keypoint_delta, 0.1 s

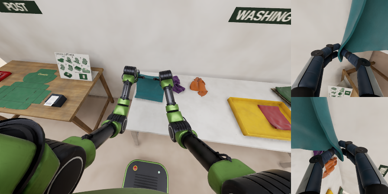R 166 589 682, 19 40 90, 8 -92 39, 0, tips 0 -8 146, 12 6 148, -12 8 148. L -72 586 722, 16 41 90, -7 91 -40, 0, tips 0 10 146, 12 -6 148, -12 -8 148. Base. Head 8 52. Camera 861, 0 79 61, 100 0 0

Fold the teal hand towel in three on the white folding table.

R500500500t500516492i500486493m500488494 L500500500t500483492i500514493m500515493 B500500500
